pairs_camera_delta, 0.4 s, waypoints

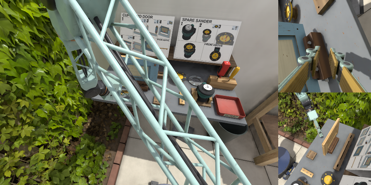R -62 -18 935, 54 3 84, -50 81 30, 27. Camera 1582, 0 -66 -75

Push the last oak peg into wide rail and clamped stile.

position x=+80 y=+8 z=-7 rotation rx=-25.0 ry=+1.8 rz=-24.5
